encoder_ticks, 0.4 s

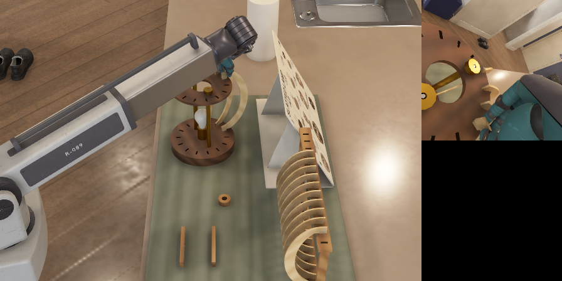R joints -18 103 230 38 -89 -95, 706 335 1175, 27 11 -96, -38 93 0, 0, tips 15 41 122, 23 58 122, 7 54 123, -8 29 64, -17 31 56. Torso joints 709. Base. Camera 277 -1150 2233, 19 74 -65, 97 -26 -1
1843,3222,230,2482,1031,962,0,15,41,122,23,58,122,7,54,123,-8,29,64,-17,31,56,709,0,0,2048

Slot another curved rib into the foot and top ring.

1843,3218,229,2482,1035,959,0,13,50,118,22,55,121,6,46,119,-8,29,63,-16,31,57,709,0,0,2048
